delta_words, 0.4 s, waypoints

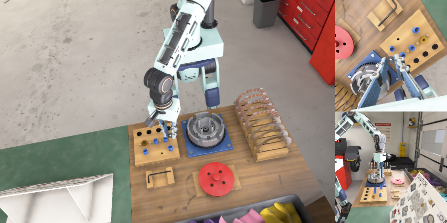R -91 766 509, 0 100 0, -95 0 32, 20. Base. Camera 903, -10 77 62, 99 13 0

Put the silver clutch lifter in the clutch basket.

R right 140 up 1 away 64 ccw 25 close 10 B500500500
